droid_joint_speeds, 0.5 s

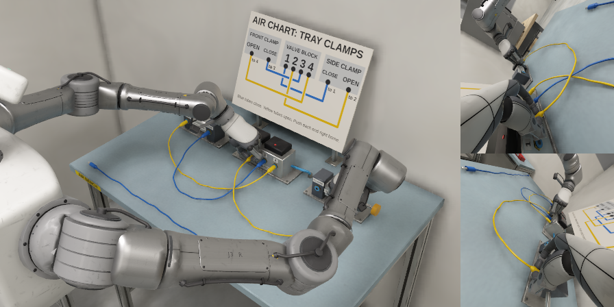R joints 52 42 -33 62 90 -72 -75, 773 -311 44, 22 -1 -98, 9 100 1, 0, tips 18 40 122, 20 61 123, 7 48 68, -11 46 60. L joints 67 32 -69 75 83 -42 -44, 775 22 45, 33 1 -94, -5 100 -1, 0, tips 18 -42 123, 19 -64 124, 7 -49 67, -11 -47 60. Torso joints 768. Base. Camera -166 -793 1021, 57 55 -61, 67 -74 -3

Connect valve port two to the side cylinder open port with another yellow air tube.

[0.00, 0.00, 0.00, -0.01, 0.00, 0.00, -0.01, 0.94, -0.002, -0.024, 0.004, -0.002, 0.023, 0.005, 0.000, -0.001, 0.004, 0.000, -0.001, 0.003, 0.00, 0.00, 0.00, -0.01, 0.00, 0.00, 0.00, 0.95, -0.001, 0.028, 0.006, -0.003, -0.027, 0.005, 0.000, 0.001, 0.004, 0.000, 0.001, 0.003, 0.000, 0.000, 0.000, 0.000]
